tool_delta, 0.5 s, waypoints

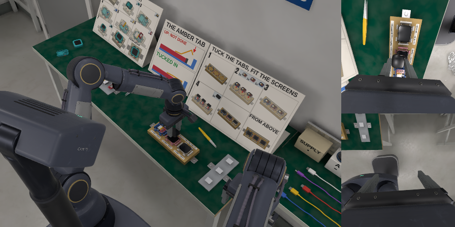R 193 801 340, 0 100 0, 75 0 -66, 110. L 16 1021 774, 0 100 0, -72 0 -69, 35. Camera 1085, 0 76 65, 100 0 0

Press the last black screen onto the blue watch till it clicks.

R500500500500500500500 L463512508499499499495
